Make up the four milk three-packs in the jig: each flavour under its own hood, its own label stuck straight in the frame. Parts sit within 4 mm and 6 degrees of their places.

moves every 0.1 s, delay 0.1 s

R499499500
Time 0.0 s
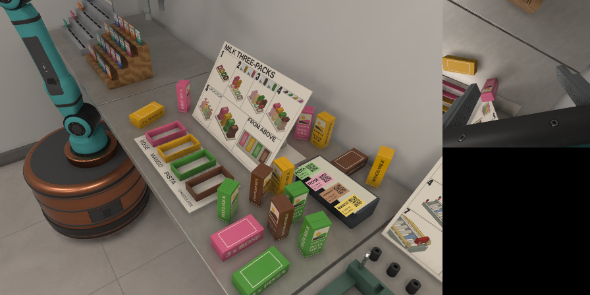C541 R436594562500600500525500597110

B500499501
B501495502
B503490505
B504484508
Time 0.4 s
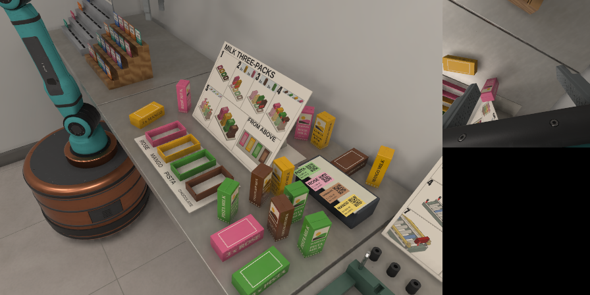C541 R436594561500600500525500597110

B506479511
B507474513
B508469516
B509464518
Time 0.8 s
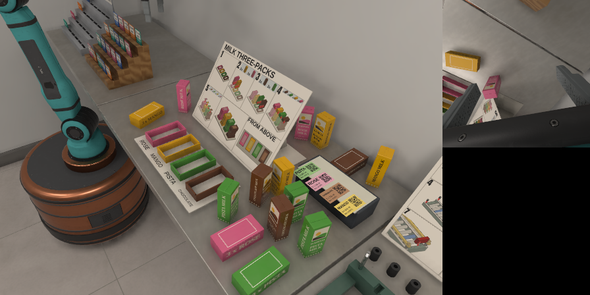C541 R437594556500600500522500598110

B511459521
B513455523
B514451526
B515447527
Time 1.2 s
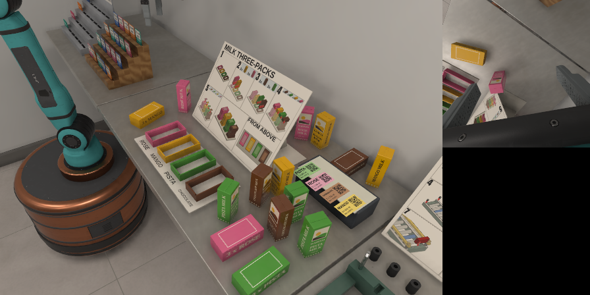C541 R438594546500600500516500599110

B516442529
B517439531
B518436533
B519433535
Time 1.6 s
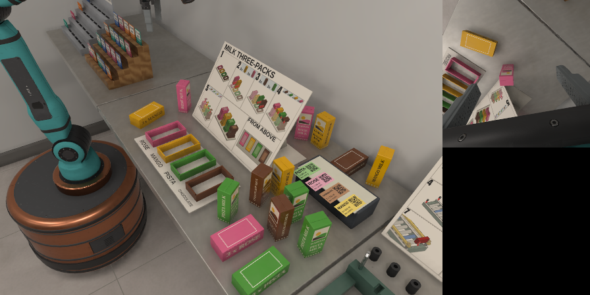C541 R440594532500600500508500600110

B519430536
B520428537
B521426538
B522424539
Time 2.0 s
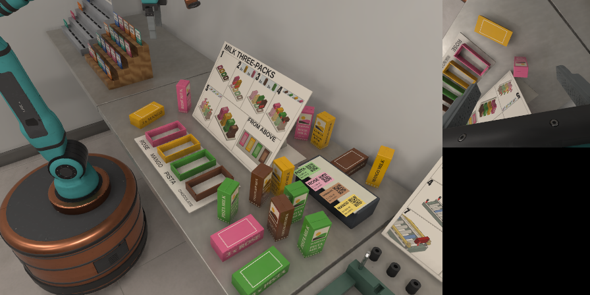C541 R444594516500600500497500600110

B522423540
B523423540
B523422540
B523421540
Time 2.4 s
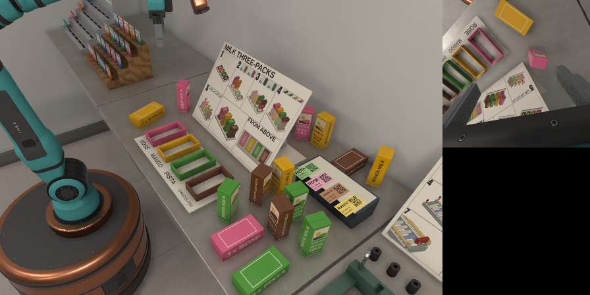C541 R451594498500600500486500599110

B522421541
B522422540
B522424540
B522425539
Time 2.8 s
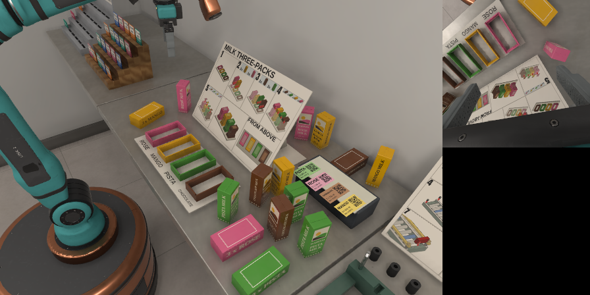C541 R460594481500600500475500597110

B522426538
B521428537
B520430536
B519433535
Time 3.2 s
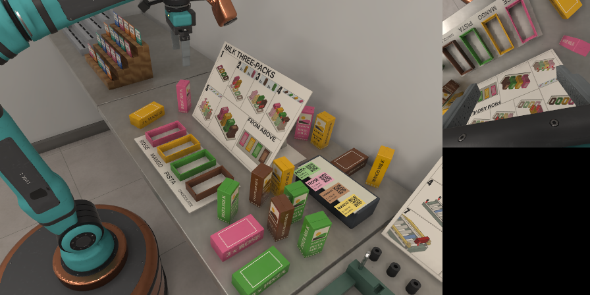C541 R471594467500600500465500594110

B518436533
B517439531
B516442529
B515446528
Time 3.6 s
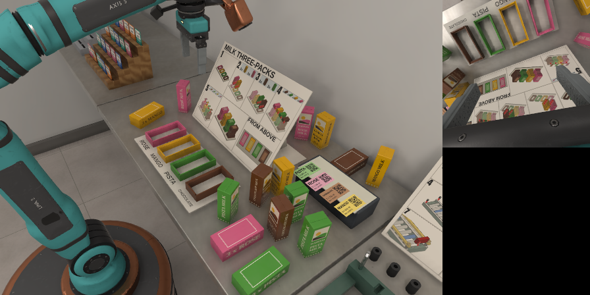C541 R480594455500600500457500590110

B513451526
B512455523
B511459521
B510464518
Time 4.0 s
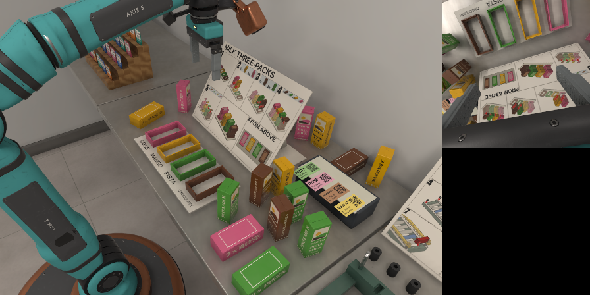C541 R488594447500600500451500587110

B508469516
B507474513
B505479511
B504485508
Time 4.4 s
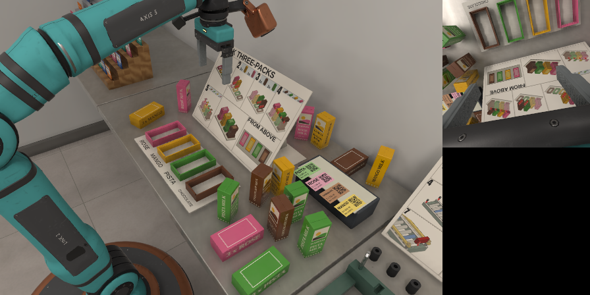C541 R494594442500600500447500585110

B503490505
hold
hold
hold
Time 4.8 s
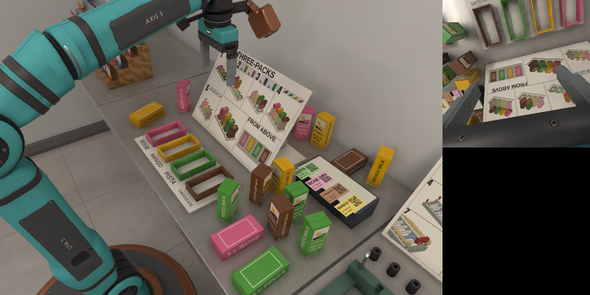C541 R496594440500600500446500584110

hold
hold
R504499499500497500500
R510498500500494500500
R517498500500490500500
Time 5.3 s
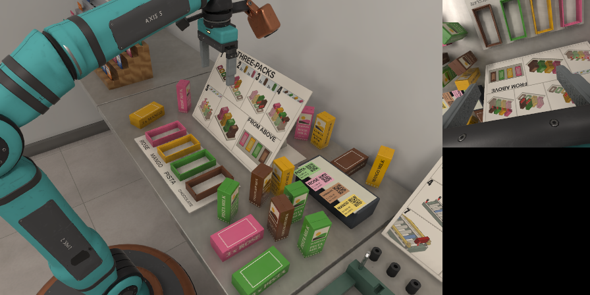C541 R496594440500600500446500584110

R522498501500487500500
R527498501500484500500
R531498502500482500500
R536497502500480500500
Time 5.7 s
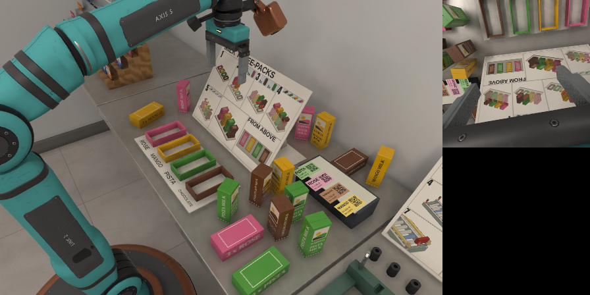C541 R503594441500600500434500576110

R538498503500479500500
R540498503500478499500
R539499504500477499500
R540499504500477499500
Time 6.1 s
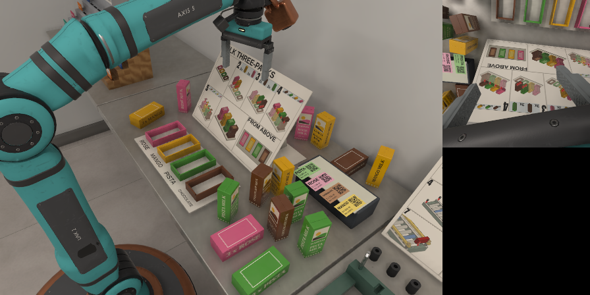C541 R515593442499600500418500558110

R540500506500477500500
R540501506500477500500
R539501507500477500500
R539501506500478500500
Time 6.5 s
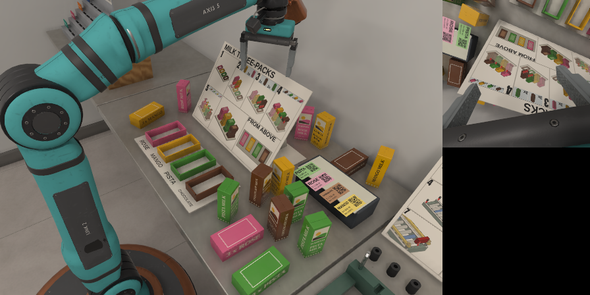C541 R529593444500600500406500533110

R538501506500478500500
R538502507500478500500
R537503507500477500500
R537502508500477500500
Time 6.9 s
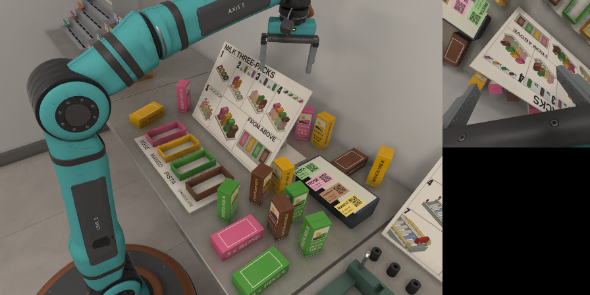C541 R542594447500600500400500507110

R537503509500477499500
R536503509500478499500
R535504509500479500500
R531503508500481500500
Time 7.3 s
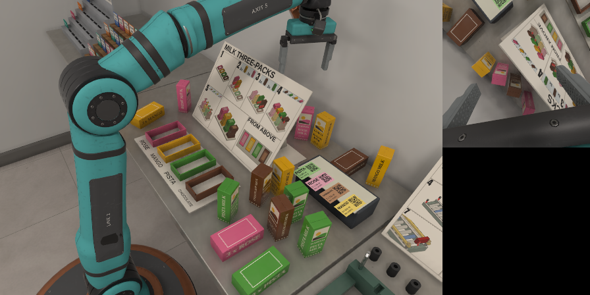C541 R555595450500600500402500480110

R528503508500482500500
R524502507501484500500
R521501506500486500500
R519502505500488500500
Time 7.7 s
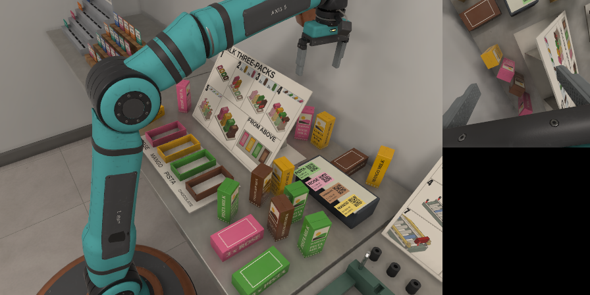C541 R565597453500600500409500459110

R516501504500490499500
R512501503500491500500
R509500501500493500500
R505500500
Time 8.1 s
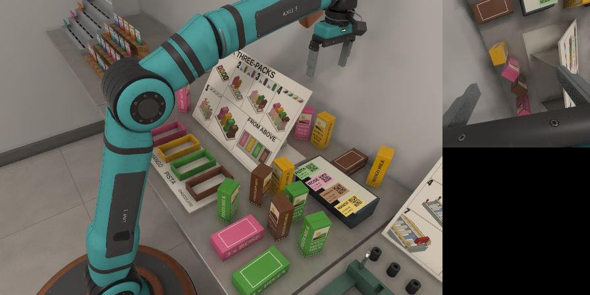C541 R571598454500600500415500448110

hold
R500499500
hold
hold
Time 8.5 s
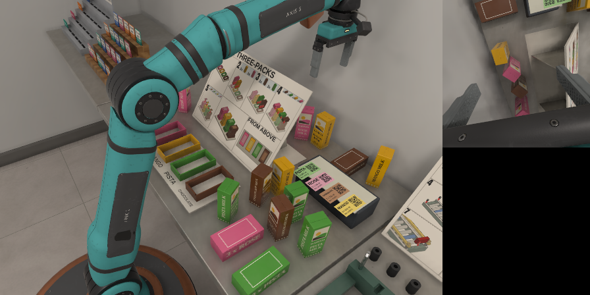C541 R573598454500600500417500445110

hold
hold
R499498499
R498497499
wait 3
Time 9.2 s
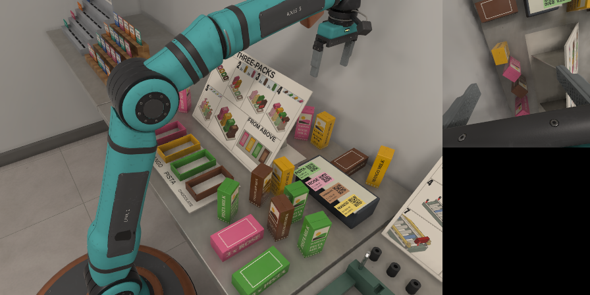C541 R573597454500600500417500445110

R499499499
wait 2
R500506501501500499460
R502515503501500499460
R504526505501500499464
R506533506501500499500
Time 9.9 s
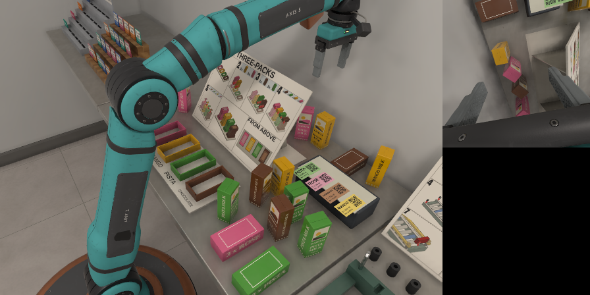C541 R573599455500600500417501445078

R508540507501500498500
R509544508501500497500
R509546509
R508544509502501498500
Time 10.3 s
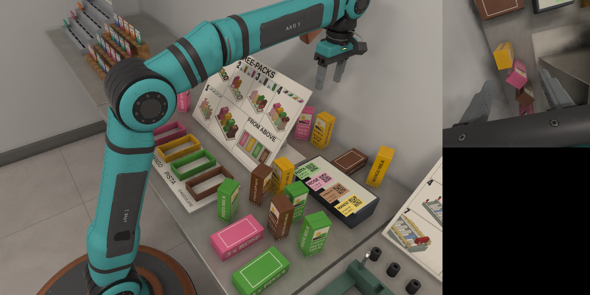C541 R576612457502600501417502445064

R507541508
R506537507
R505532505501500499500
R505527504
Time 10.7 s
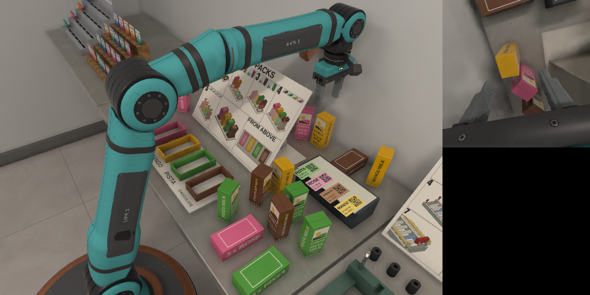C541 R579627460503600503416504446064

R504521503
R503516502
hold
R500504500
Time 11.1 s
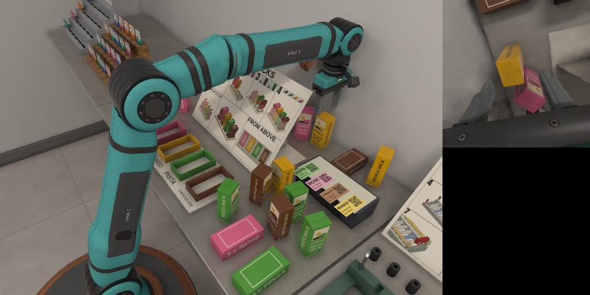C541 R581635461504600503416505445064

hold
hold
R500505500
R500512500
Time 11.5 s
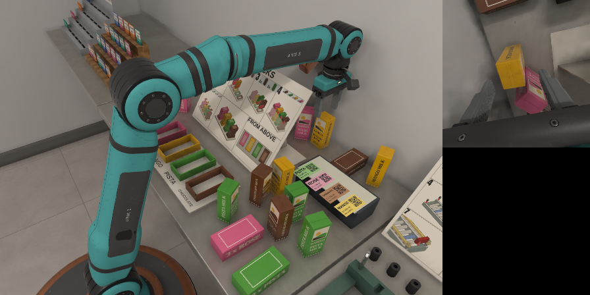C541 R581637462504600503416505445064

R501519501
R501521501
R501521500
R500519500
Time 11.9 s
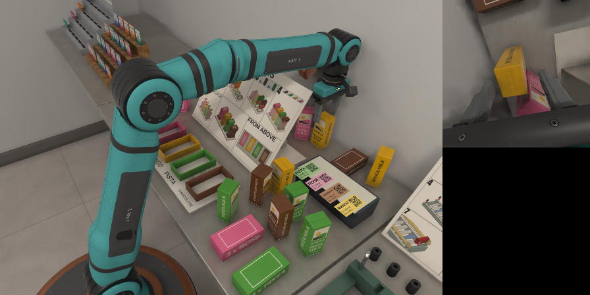C541 R581643462504600503416505445064

R500516499
R500513500
R500508500
hold
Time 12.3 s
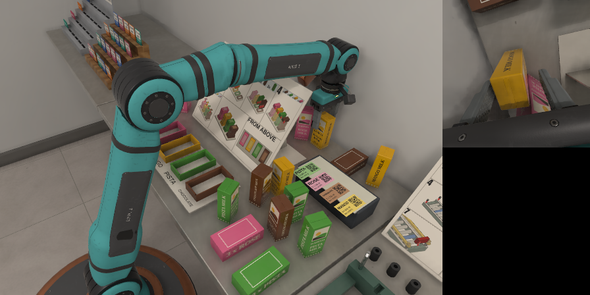C541 R582649462504600503416505445064

hold
hold
R499498499500500500496
hold
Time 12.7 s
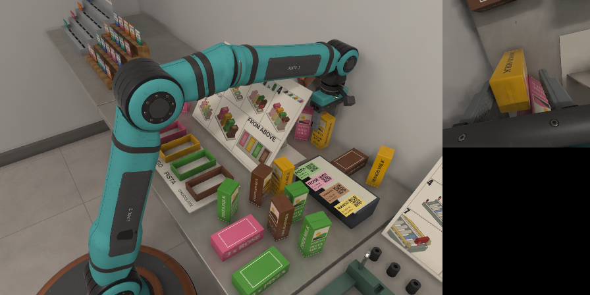C541 R582650462504600503416505445062

R499498499500500500496
hold
R499499500500500499496
hold
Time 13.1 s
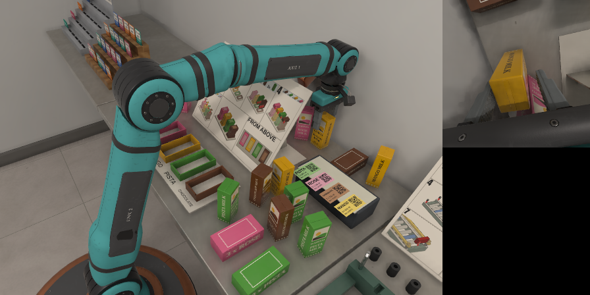C541 R582650462504600503416505445052

R499499500500500500496
hold
R499499499500500500496
hold
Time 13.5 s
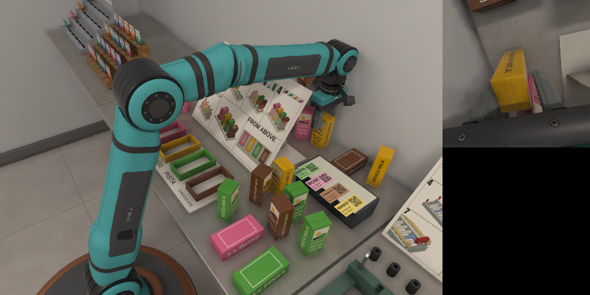C541 R582650462504600503416505445044

R499499499500500500496
R499498500500500500500
R499499500500500500496
R499498500
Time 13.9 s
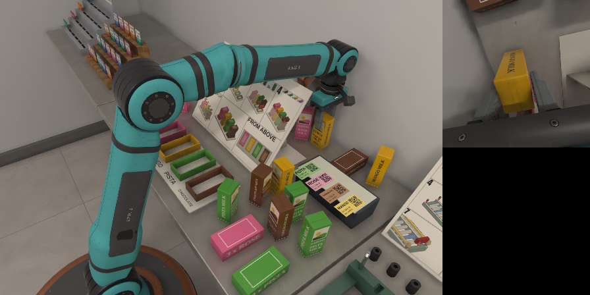C541 R582650462504600503416505445038

R499498500500500500496
hold
hold
hold
